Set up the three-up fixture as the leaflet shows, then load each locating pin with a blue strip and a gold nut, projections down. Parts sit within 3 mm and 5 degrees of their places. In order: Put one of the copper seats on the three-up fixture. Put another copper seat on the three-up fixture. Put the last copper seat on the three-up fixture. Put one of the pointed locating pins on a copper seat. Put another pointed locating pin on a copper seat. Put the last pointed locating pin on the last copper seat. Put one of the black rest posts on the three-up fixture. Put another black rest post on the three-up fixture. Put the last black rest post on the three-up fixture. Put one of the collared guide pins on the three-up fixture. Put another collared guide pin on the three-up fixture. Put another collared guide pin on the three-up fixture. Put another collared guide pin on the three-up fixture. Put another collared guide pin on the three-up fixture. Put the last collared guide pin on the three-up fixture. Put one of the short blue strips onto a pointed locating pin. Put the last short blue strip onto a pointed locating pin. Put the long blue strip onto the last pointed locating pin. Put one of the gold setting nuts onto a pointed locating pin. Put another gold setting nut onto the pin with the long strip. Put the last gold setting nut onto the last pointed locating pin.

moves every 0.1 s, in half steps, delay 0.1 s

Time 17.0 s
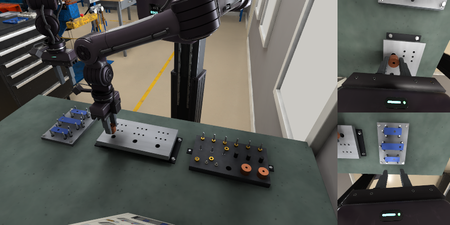C538 R401598424500600500401500515034e380505491 L448622386500600500527500596029e514524372

hold
hold
L503500501
L504502500
L504502500
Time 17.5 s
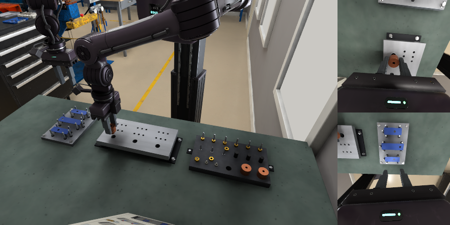C538 R401598424500600500401500515034e380505491 L447623386500600500527500596029e514524372

L504502498
L504502498
hold
L504502500
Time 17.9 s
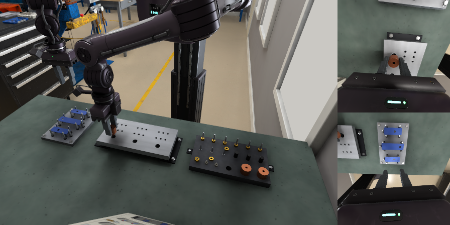C538 R401598424500600500401500515034e380505491 L448624385500600500527500596029e514525372

L504504500e495498503
L503508501
L501508502
L503508501500498500500
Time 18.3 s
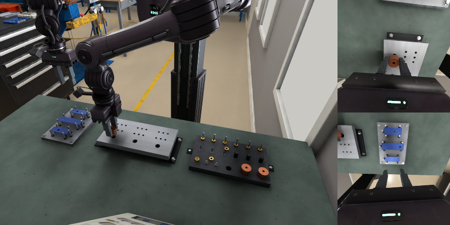C538 R401598424500600500401500515034e380505491 L448625385500600500527500596029e514525372

L504508500
L504510500
L503508501
L504510500498500501500
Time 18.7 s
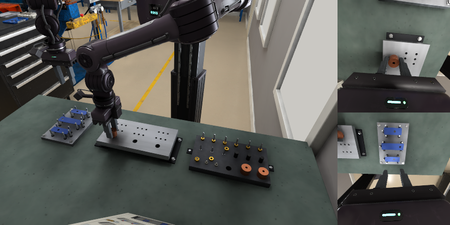C538 R401598425500600500401500515034e380505491 L448627385500600500526500597029e513527372

L504508498
L504504498
L504502500
hold
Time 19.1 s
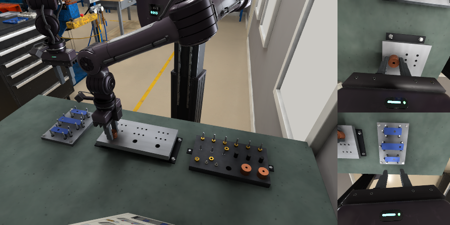C538 R401598425500600500401500515034e380505491 L448630385500600500526500596029e513528373

hold
L504502500
hold
L504504500
L504504500
